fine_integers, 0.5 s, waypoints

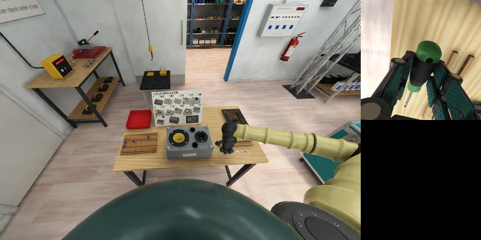R 507 -365 81, -2 -21 -98, 100 -8 -1, 32. Base. Head -5 48. Camera 129 -8 839, 67 -6 -74, -9 -100 0
50697,-36473,8072,21970,20319,-2407,3182,0,0,0,-873,8385

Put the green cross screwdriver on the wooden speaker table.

48894,-38724,4272,21810,18743,-4198,2224,2,3,2,-862,8383
